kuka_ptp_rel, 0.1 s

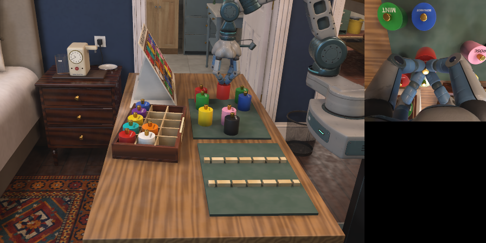R joints 80 -71 15 107 0 59 -53, 450 -218 132, 0 0 -100, 71 70 0, 9, tips 0 -14 155, 14 0 154, 0 14 154, -13 0 154. Torso joints 596. Base. Camera 684 1111 585, -5 -90 -43, -100 4 2

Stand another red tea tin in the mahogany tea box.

PTP_REL {A1 -1.59, A2 0.35, A3 0.24, A4 -1.39, A5 0.00, A6 0.99, A7 1.70}
GRIP(0.0)
